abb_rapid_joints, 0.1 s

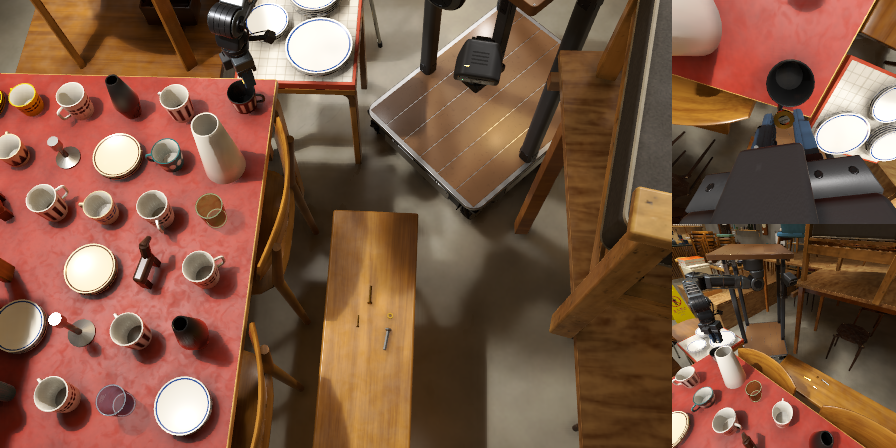R joints 71 99 -89 99 -80 89 -137, 804 -227 831, -1 2 -100, -26 -97 -2, 26. Torso joints 109. Camera 1200 766 2265, -19 -33 -92, -76 65 -8
MoveAbsJ [71.1,99.4,-89.4,99.0,-79.5,89.0,-137.2], vmax, fine, tool0;
g_MoveTo 26.3;
Set_torso [108.8];

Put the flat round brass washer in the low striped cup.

MoveAbsJ [70.3,98.4,-90.5,94.4,-80.9,88.7,-140.9], vmax, fine, tool0;
g_MoveTo 0.3;
